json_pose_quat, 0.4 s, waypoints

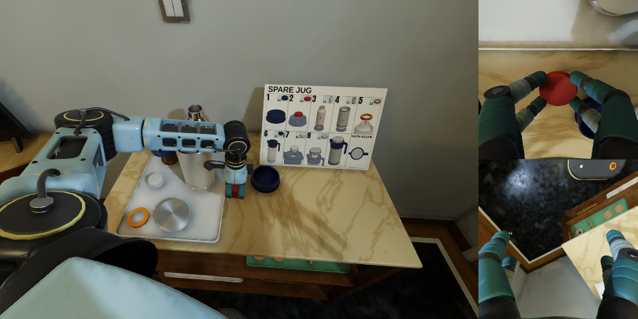R 365 -303 319, 0 0 -100, 0 100 0, 112, tips 19 -66 131, 19 66 131, -19 66 131, -19 -66 131. L 426 264 69, -1 0 -100, 87 49 -1, 26, tips 19 21 130, 19 -21 131, -19 -23 131, -19 23 131. Base. Head 34 48. Camera 118 44 635, 55 38 -74, 56 -83 0
{"right": {"position": [0.365, -0.303, 0.319], "rotation": [0.000, 0.000, -1.000, 0.000], "gripper": 0.112, "thumb": [0.019, -0.066, 0.131], "index": [0.019, 0.066, 0.131], "middle": [-0.019, 0.066, 0.131], "ring": [-0.019, -0.066, 0.131]}, "left": {"position": [0.426, 0.264, 0.069], "rotation": [0.003, -0.503, -0.864, 0.003], "gripper": 0.026, "thumb": [0.019, 0.021, 0.130], "index": [0.019, -0.021, 0.131], "middle": [-0.019, -0.023, 0.131], "ring": [-0.019, 0.023, 0.131]}, "base": [0.000, 0.000, 0.000], "head": [0.594, 0.837]}

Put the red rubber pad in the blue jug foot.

{"left": {"position": [0.494, 0.241, 0.069], "rotation": [-0.001, -0.503, -0.864, 0.000], "gripper": 0.011, "thumb": [0.018, 0.011, 0.128], "index": [0.019, -0.005, 0.126], "middle": [-0.019, -0.006, 0.125], "ring": [-0.019, 0.006, 0.126]}}
